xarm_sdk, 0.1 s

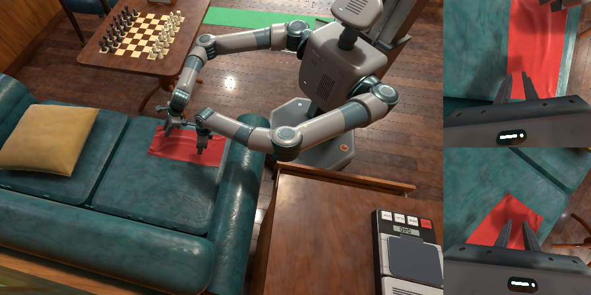R 802 -301 544, 42 -17 -89, -28 -96 5, 30. L 705 -117 540, 18 -10 -98, -53 -85 -2, 27. Camera 885 471 1604, -22 -44 -87, -85 52 -5
right.set_servo_cartesian([802.1, -301.3, 543.7, 176.6, -26.9, -14.6])
right.set_gripper_position(198)
left.set_servo_cartesian([705.2, -116.8, 540.3, -179.0, -11.9, -32.5])
left.set_gripper_position(179)

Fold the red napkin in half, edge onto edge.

right.set_servo_cartesian([764.5, -304.1, 536.8, 176.9, -20.5, -3.2])
left.set_servo_cartesian([728.1, -126.4, 532.9, -178.9, -14.9, -25.0])
